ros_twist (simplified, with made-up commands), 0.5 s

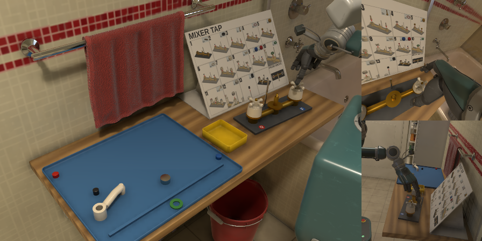R 355 -617 145, 27 9 -96, 42 -91 3, 86, tips 15 -4 124, 23 96 127, 6 99 125, -10 40 66, -21 39 59. Base. Camera 49 486 698, 48 -67 -57, -81 -58 1

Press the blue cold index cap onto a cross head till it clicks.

twist: {linear: {x: 0.025, y: 0.144, z: 0.017}, angular: {x: -0.07, y: 0.13, z: 0.30}}
gripper: {position: 0.069}
thumb: {thumb_x: 0.001, thumb_y: 0.016, thumb_z: 0.000}
index: {index_x: 0.000, index_y: -0.013, index_z: 0.001}
middle: {middle_x: 0.000, middle_y: -0.017, middle_z: 0.000}
ring: {ring_x: 0.000, ring_y: 0.000, ring_z: 0.000}
little: {little_x: 0.000, little_y: 0.000, little_z: 0.000}
cmd_vel: {linear: {x: 0.000, y: 0.000}, angular: {z: 0.000}}
